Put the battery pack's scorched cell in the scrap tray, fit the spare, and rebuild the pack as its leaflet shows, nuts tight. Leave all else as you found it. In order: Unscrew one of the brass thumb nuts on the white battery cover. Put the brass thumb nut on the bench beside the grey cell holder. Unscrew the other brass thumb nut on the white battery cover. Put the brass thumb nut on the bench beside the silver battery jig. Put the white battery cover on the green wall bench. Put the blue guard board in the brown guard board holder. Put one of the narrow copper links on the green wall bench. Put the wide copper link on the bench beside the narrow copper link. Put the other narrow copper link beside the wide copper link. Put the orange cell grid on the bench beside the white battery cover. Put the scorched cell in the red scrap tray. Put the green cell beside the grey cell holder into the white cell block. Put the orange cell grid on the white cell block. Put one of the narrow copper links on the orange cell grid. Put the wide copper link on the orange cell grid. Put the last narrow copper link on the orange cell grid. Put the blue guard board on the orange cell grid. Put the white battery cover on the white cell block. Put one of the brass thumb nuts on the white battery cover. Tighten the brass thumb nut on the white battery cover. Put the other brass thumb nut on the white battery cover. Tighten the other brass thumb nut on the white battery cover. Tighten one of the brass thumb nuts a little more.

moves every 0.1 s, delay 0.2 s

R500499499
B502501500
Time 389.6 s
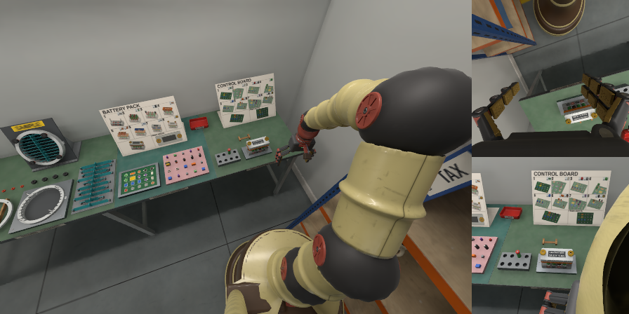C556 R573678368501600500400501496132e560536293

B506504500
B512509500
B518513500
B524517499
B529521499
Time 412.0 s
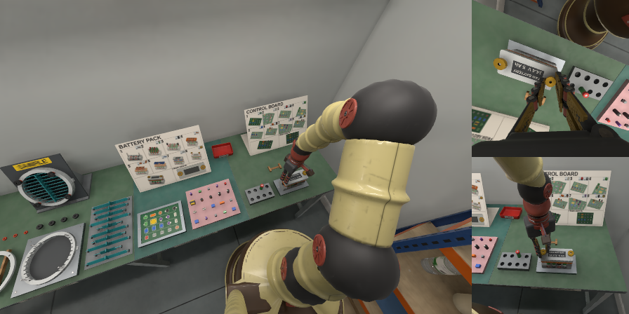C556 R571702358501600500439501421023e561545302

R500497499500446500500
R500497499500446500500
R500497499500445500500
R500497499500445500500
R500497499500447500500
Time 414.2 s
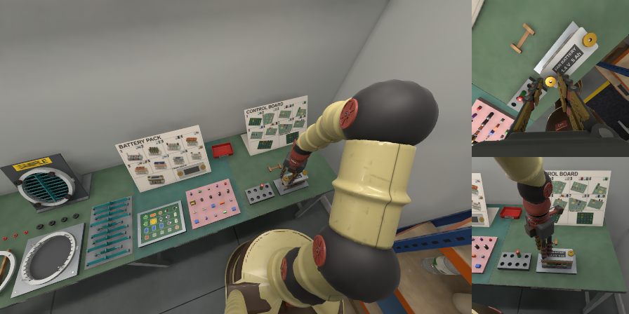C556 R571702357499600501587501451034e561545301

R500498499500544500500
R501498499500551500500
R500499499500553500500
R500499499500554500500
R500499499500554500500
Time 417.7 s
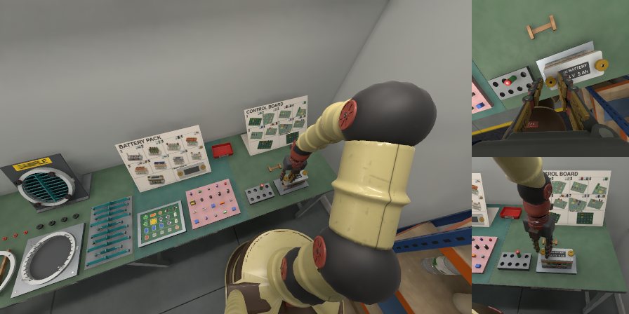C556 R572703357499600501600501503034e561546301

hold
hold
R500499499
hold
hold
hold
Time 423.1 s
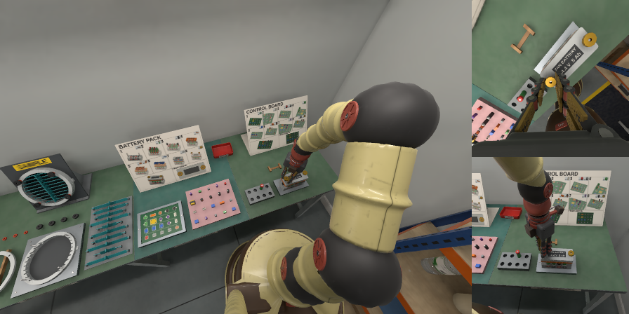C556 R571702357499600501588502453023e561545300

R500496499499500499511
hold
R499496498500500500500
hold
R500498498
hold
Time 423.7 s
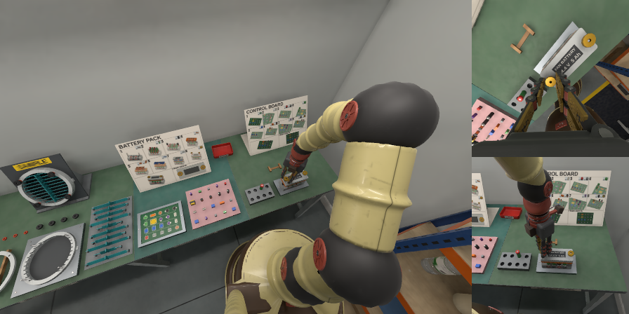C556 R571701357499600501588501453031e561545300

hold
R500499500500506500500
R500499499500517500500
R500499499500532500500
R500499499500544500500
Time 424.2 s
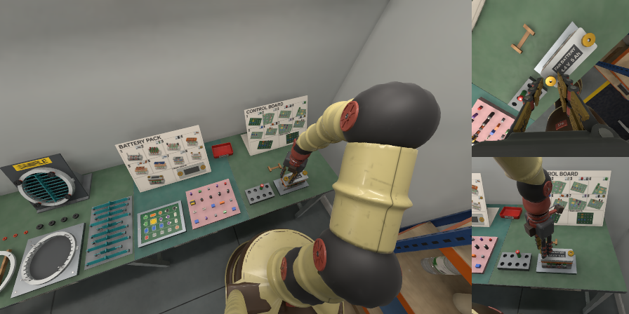C556 R571701357500600501585501448034e561545300

R500499499500551500500
R501499499500553500500
R501499498500554500500
R500499499500554500500
R500499499500554500500
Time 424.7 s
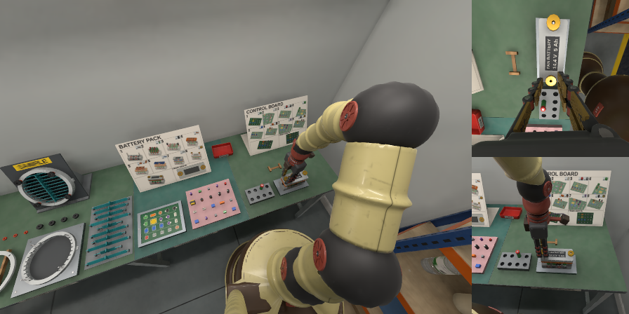C556 R571701357500600501522501402034e561545300

R500499499500554500500
R500499499500555500500
R500499499500554500500
R500499499500554500500
R501499499500554500500
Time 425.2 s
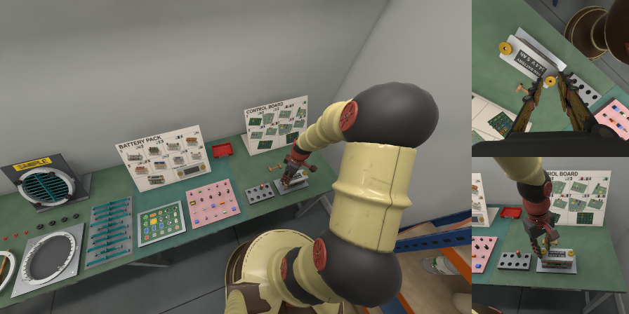C556 R570701358501600500432501426034e561545301

R501499499500554500500
R500499499500554500500
R500499499500554500500
R500498499500554500500
R501498499500554500500
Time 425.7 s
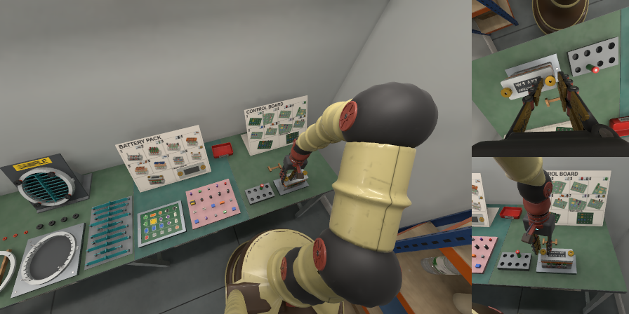C556 R571702359501600499401501512034e561546301

R501499499500554500500
R500499499500554500500
R500499499500554500500
R500499499501554500500
R500499499501554500500
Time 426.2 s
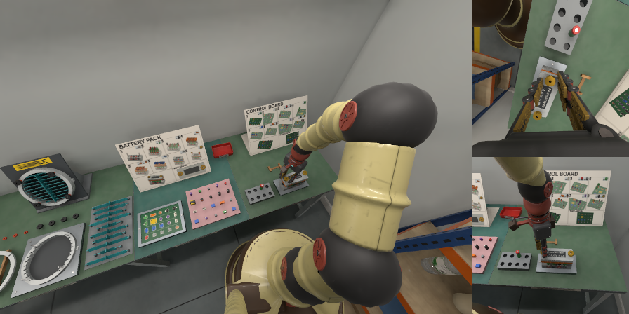C556 R572702358500600499452501588034e561546301

R499499499500554500500
R500499499500554500500
R500499499500554500500
R500499499500554500500
R500499499500554500500
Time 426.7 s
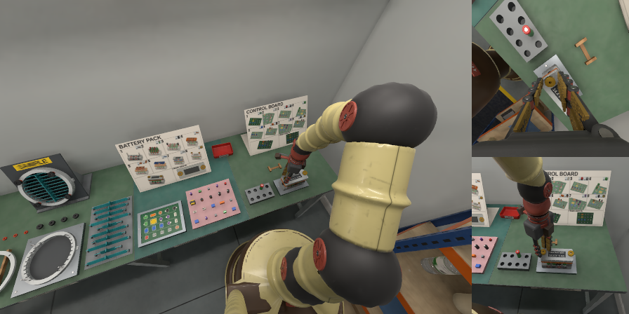C556 R572702358499600499544501590034e561546301

R500499499500554500500
R501499499500549500500
R501499499500540500500
R500499499500527500500
R500499498500514500500
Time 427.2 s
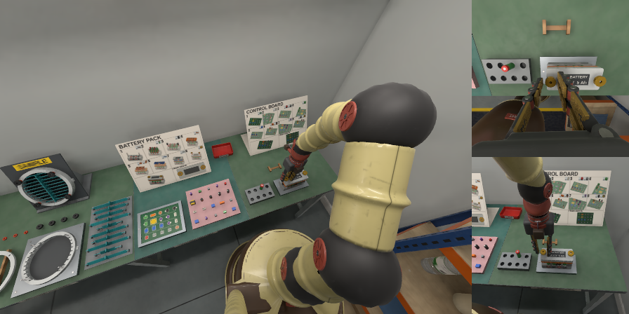C556 R572702357499600500598501521034e561546301

hold
hold
hold
R500498499501500500481
hold
hold
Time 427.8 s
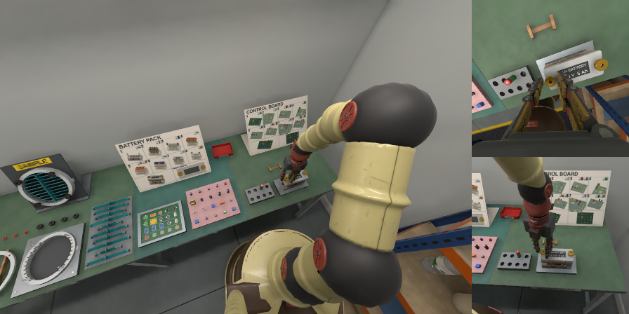C556 R572702357499600500600501503034e561546301

R500499499
hold
hold
hold
hold
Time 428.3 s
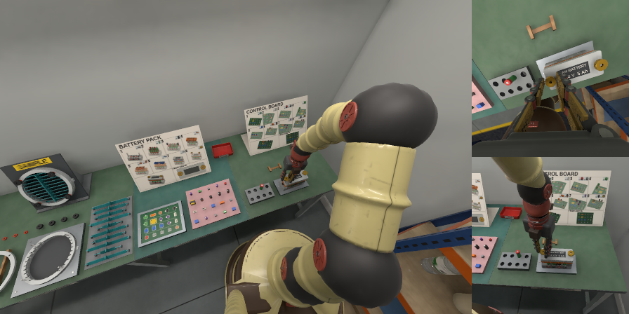C556 R572702357499600501600501503024e561546301

hold
hold
hold
hold
R500498499500488500500
R500498499500475500500
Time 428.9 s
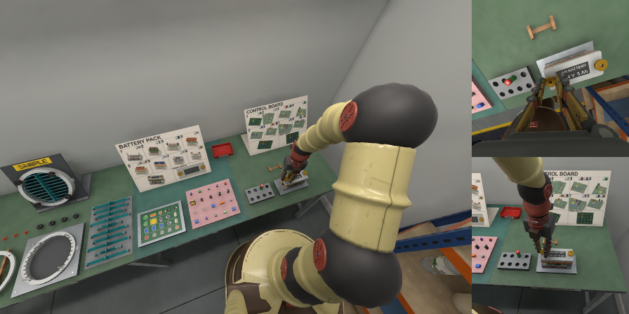C556 R572702357499600501600501503023e561546301

R500498499500461500490
R500498499500452500500
R500497500500447500500
R501497500500446500500
R501497500500446500500
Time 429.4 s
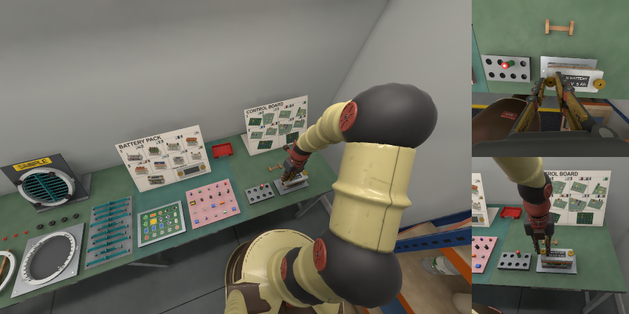C556 R572702357499600500582501558023e561546301

R501497500500446500500
R500497500500446500500
R500497500501446500500
R500497499501446500500
R500497499501446500500
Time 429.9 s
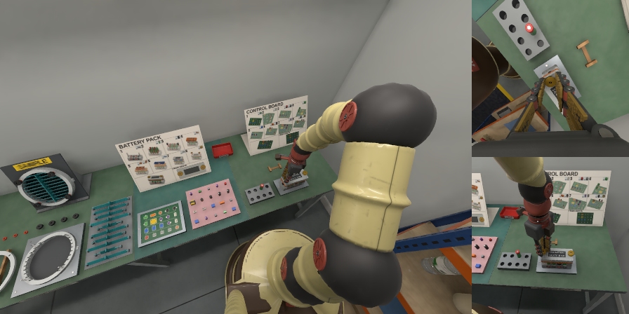C556 R572702358499600498501502600023e561546301

R500497499501446500500
R500497499500446500500
R500497499500446500500
R500497499500445500500
R500497499500445500500
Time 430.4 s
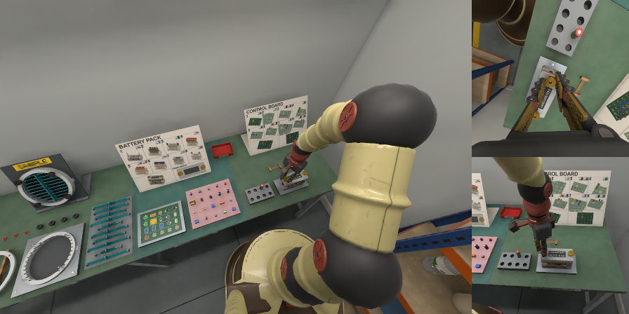C556 R572702358500600499419501559023e561546301

R500496499500446500500
R500496499500446500500
R500496499500446500500
R500497499501446500500
R500497499500446500500
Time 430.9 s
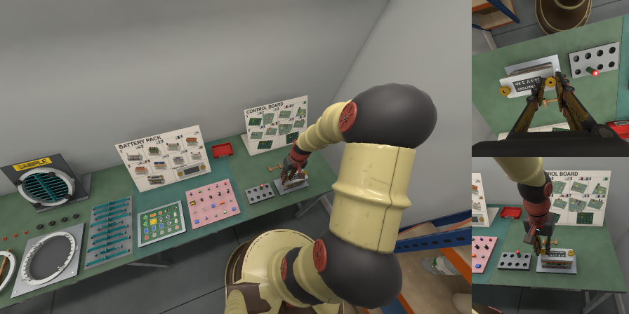C556 R571702358501600499405501468023e561546300

R500496499500446500500
R500496500500446500500
R500496499501446500500
R499497499501446500500
R499497499501446500500
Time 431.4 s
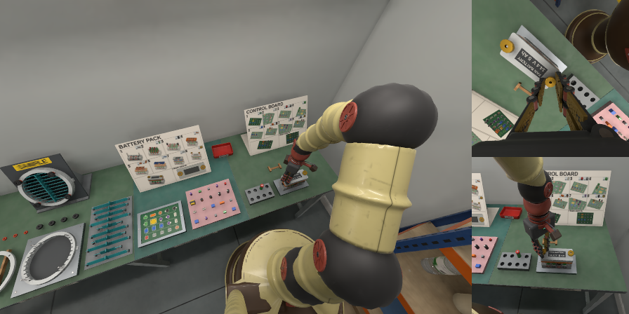C556 R571702357500600500471500404023e561546300

R499497499500445500500
R500496499500445500500
R500496498500447500500
R500496498500456500500
R499497498500466499500
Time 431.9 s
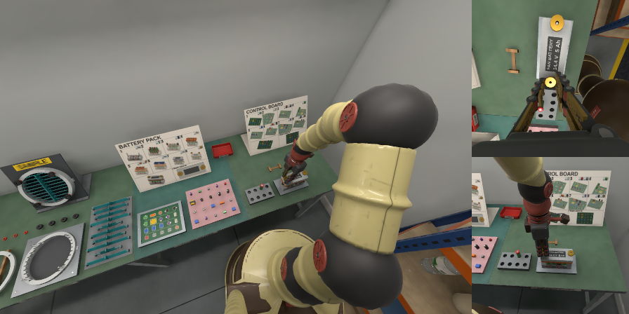C556 R571702357499600501561501421023e561546300

R499497499500480499500
R499496499500491500500
R499496499500498500500
hold
hold
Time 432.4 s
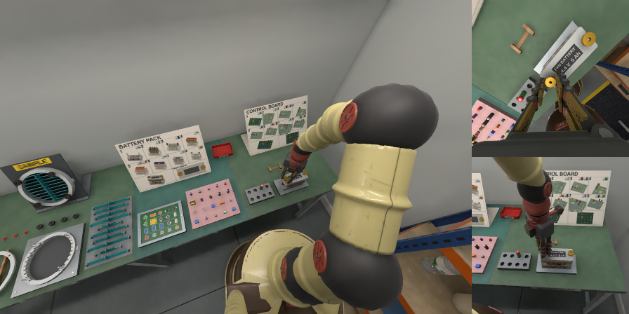C556 R571702357499600501588501453023e561546300

R500496499500500500514
R500496499500500500511
hold
hold
hold
hold
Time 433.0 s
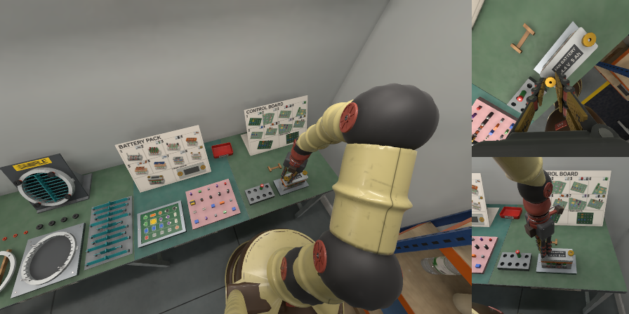C556 R571702357499600501588501453024e561545300

hold
R500500499
R500499499500502500500
R500499498500512500500
R500498498500524500500
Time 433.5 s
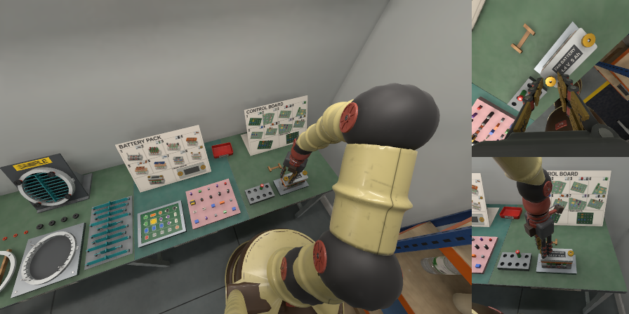C556 R571701357500600501588501453034e561545300

R500499499500538500500
R500499499500548500500
R500499499500553500500
R501499499500554500500
R501499499500554500500
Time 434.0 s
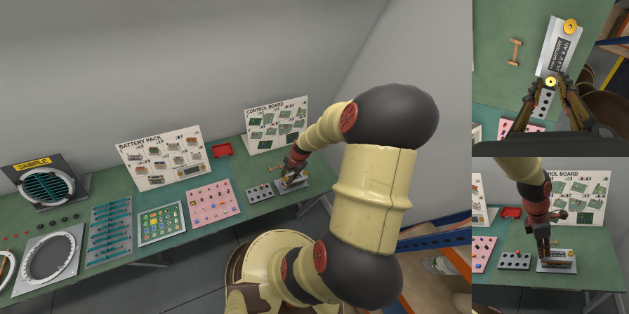C556 R571701357500600501548501412034e561545300

R501499499500554500500
R500499500500554500500
R500499500500554500500
R500499499500554500500
R501499499500554500500
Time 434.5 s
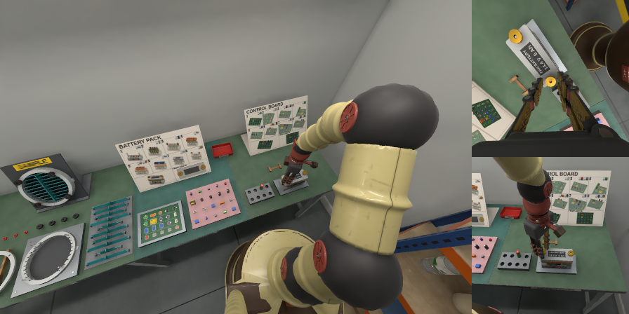C556 R570702358501600500456501410034e561546300

R501499499500554500500
R500499499500554500500
R500499499500554500500
R500499499500554500500
R500498499500554500500
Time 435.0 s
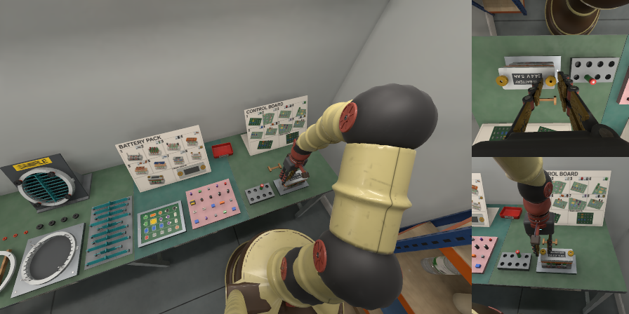C556 R571702359501600500401501483034e561546300

R500498499500554500500
R500498499500554500500
R500499499500554500500
R500499499500554500500e500500505
R500499498500554500500e500500505
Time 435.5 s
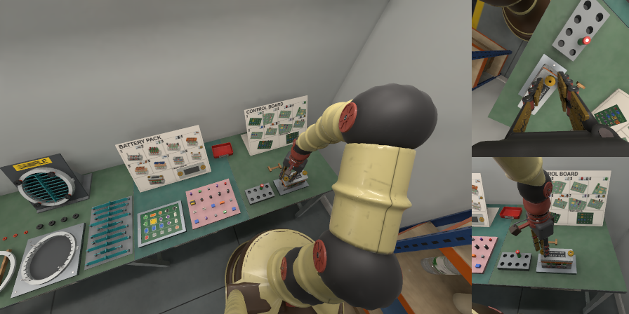C556 R572702359500600499429501571034e561546300

R500499499500555500500e500500504
R500500498500555500500e500502503
R500499499501554500500
R501498499501554500500
R501498499500554500500
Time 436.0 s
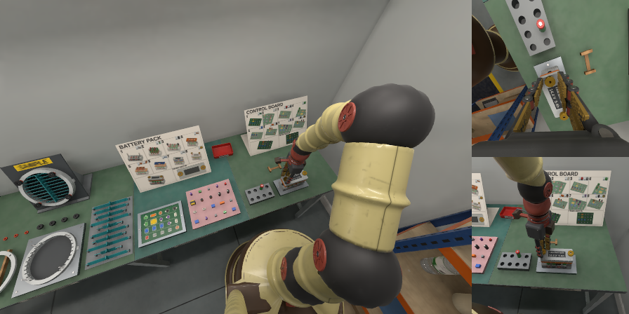C556 R572703358499600499517501599034e561546301

R500498499500554500500
R500499500500554500500
R500499499500552500500
R500499499500544500500
R500498499500534500500
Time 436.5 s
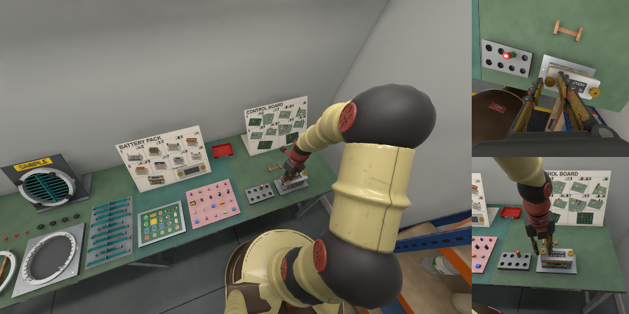C556 R572703357499600500590501543034e561546301

R500498499500520500500
R500498499500508500500
hold
hold
R500499499500500500481
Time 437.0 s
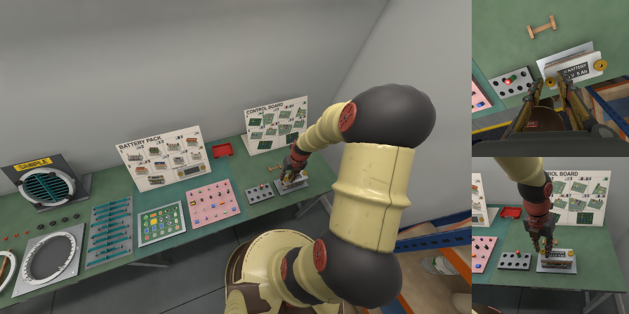C556 R572703357499600500600501503034e561546301

hold
hold
hold
hold
hold
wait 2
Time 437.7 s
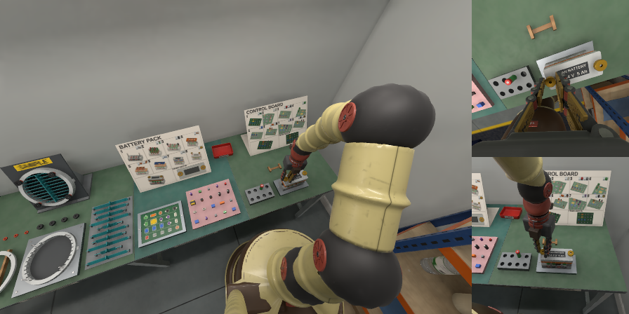C556 R572703357499600500600501503025e561546301

hold
hold
hold
hold
R501498500501488500500
R501498500501475500500
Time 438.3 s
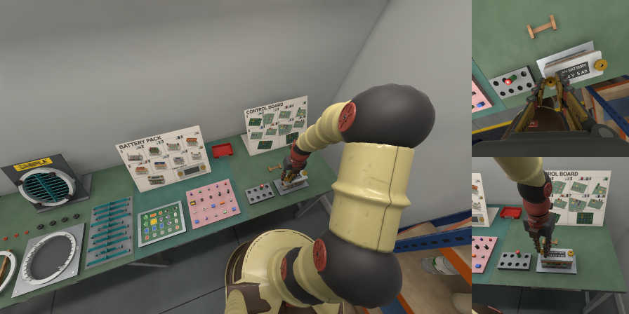C556 R572703357499600500600501503023e561546301

R501498499500461500500
R501498499500452500500
R501498499500447500500
R501498499501446500500
R501498499500446500500
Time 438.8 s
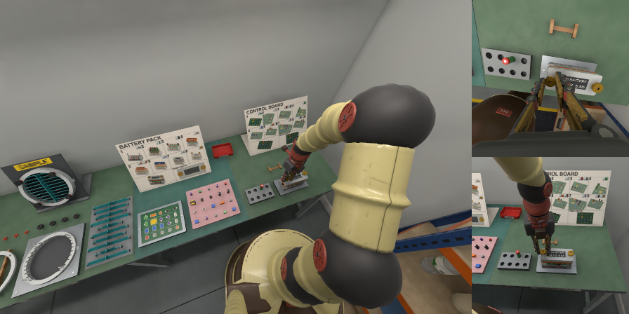C556 R572703357499600499576501565023e561546301

R501498499500446500500
R501497500500446500500
R500497500500446500500
R500497499500446500500
R500497499500446500500
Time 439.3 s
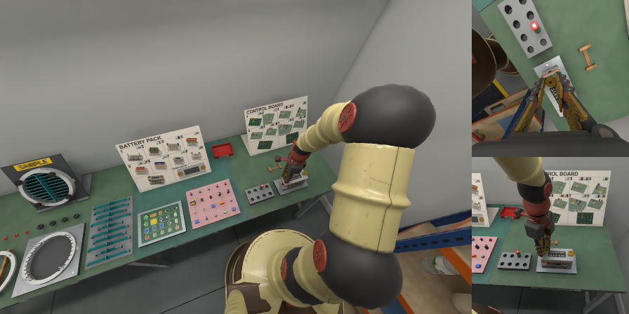C556 R572703358500600499491501600023e561546301

R501497499500446500500
R500497499500446500500
R500497499500446500500
R500498499500446500500
R501499499500446500500
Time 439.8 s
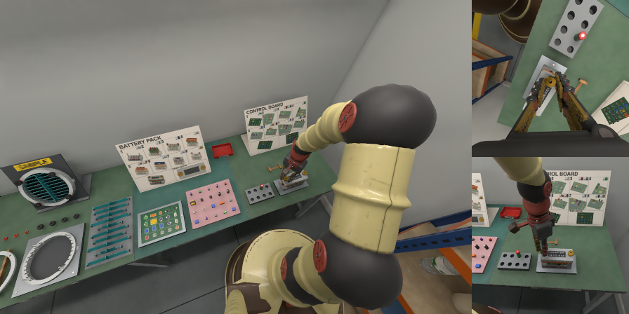C556 R572702359501600499414501551023e561546300

R501499499500446500500
R500499499500446500500
R500498499500446500500
R500498499500446500500
R500498498500446500500
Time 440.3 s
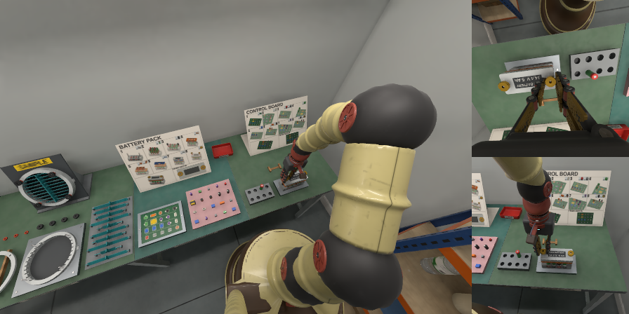C556 R571702358501600500409501459023e561546300

R500498498500446500500
R500498499500445500500
R501498499500445500500
R500498499500446500500
R500498499500446500500
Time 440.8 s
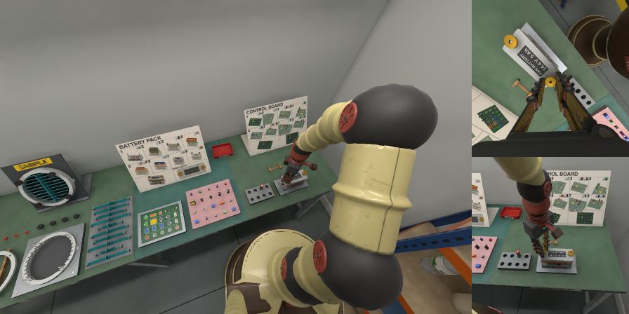C556 R571702357501600501481501402023e561546300

R500498499500446500500
R500498500500446500500
R500498500500448500500
R500498499500455500500
R500498498500466500500
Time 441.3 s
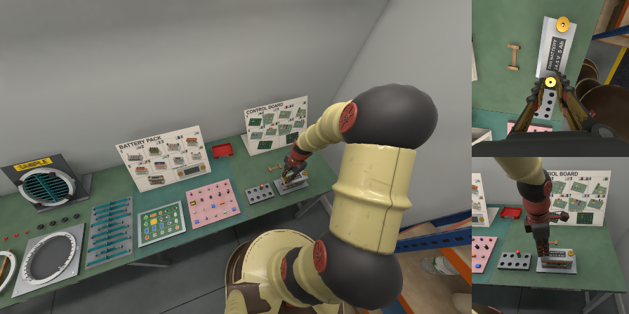C556 R571702357500600501568500427023e561546300

R500498498500480500500
hold
hold
R501499499500500500500
hold
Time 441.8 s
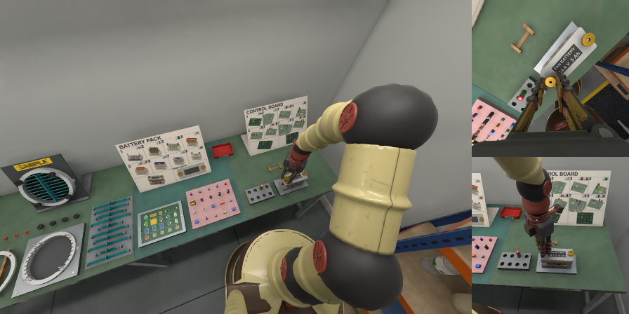C556 R571702357500600500588500453023e561546300

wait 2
R500493499
R500488499
R498485500501501500500
R496488501500503500500
R492492505500508500500
R487496509500512501500
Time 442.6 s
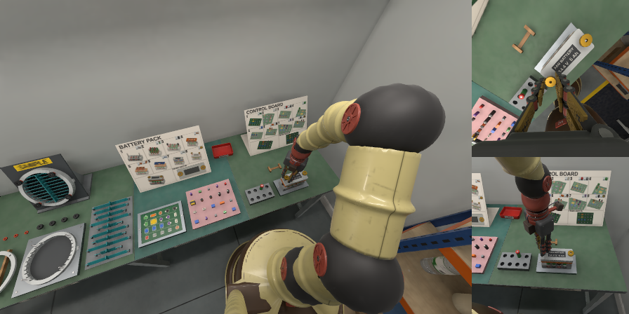C556 R571698357500600501588501452023e560544297

R483500511500515501500
R481501512500517500500
R481501512500518500500
R481501511501518500500
R481503510501518501500
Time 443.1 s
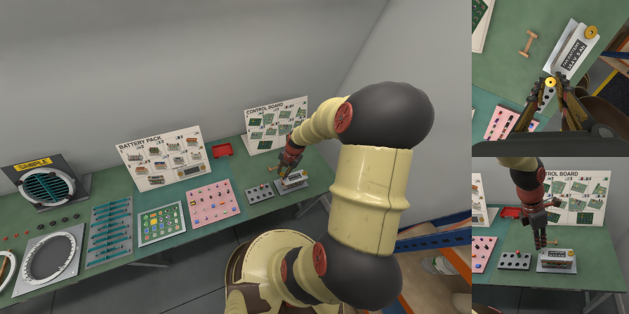C556 R563697362500600500574500432023e556545301

R481506510500518501500
R482510509500518501500
R483514508500518500500
R484517506501518500500
R484518504501518500500
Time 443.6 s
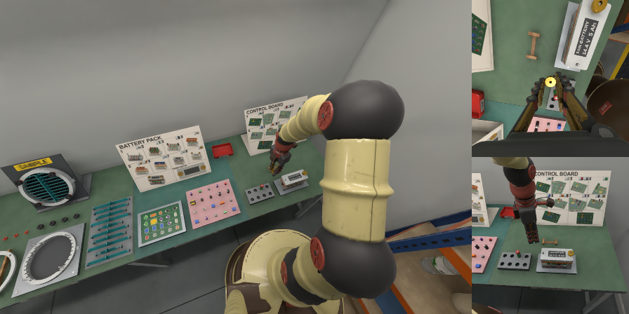C556 R553701368500600500549500413023e552549307

R485518504501518501500
R485519504500518501500
R486520503500517500500
R487521503501515500500
R491520502501511500500
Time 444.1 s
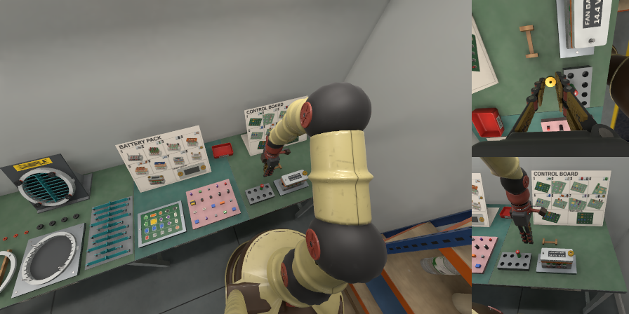C556 R545711371500600500518500402023e548555315

R496520500501507501500
R500518500
R501516499500502500500
R501510499500501500500
R500505499
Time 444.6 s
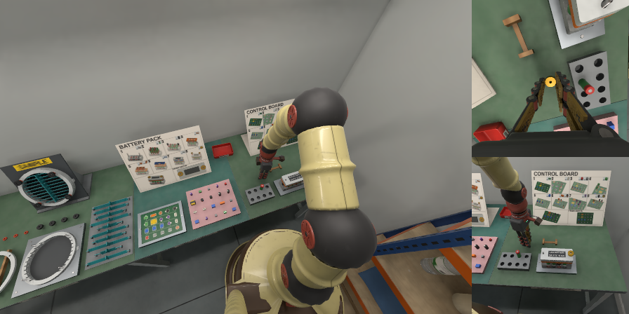C556 R542722372500600501504501400023e547562321

hold
hold
hold
R501499499
hold
hold
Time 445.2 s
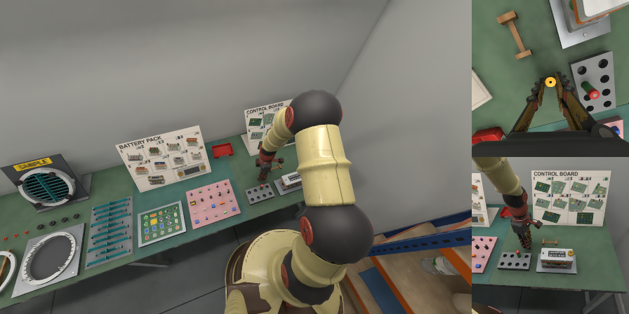C556 R541725372501600501503501400023e546563322

R501499500
hold
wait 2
R501500499
R501503499
R501505499
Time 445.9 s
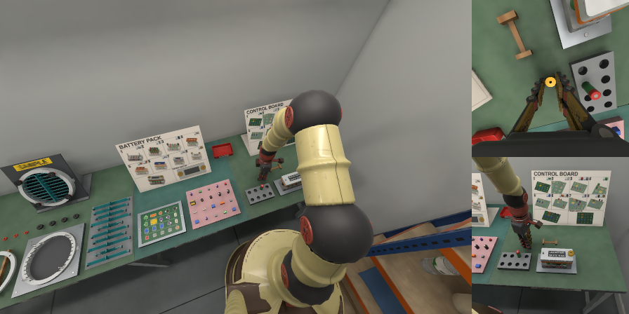C556 R541725372501600501503501400023e546564323

R501505499
hold
hold
hold
R501500498500500500515
hold
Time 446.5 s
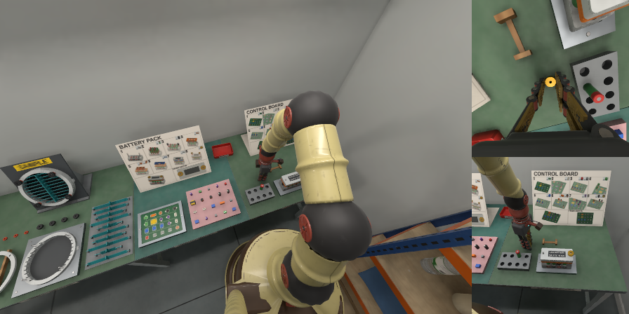C556 R542727372501600501503501400023e546565324

hold
hold
hold
hold
hold
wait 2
